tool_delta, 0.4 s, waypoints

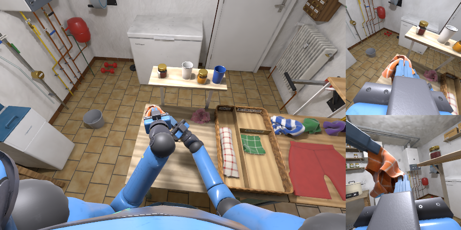R -35 618 439, -70 -45 55, 62 0 78, 2. L -77 517 390, -21 42 88, 97 0 23, 3. Base. Head 6 54. Camera 917, 0 81 58, 100 0 0

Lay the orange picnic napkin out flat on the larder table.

R510502498500483497501 L502493510475500511501 B500500500
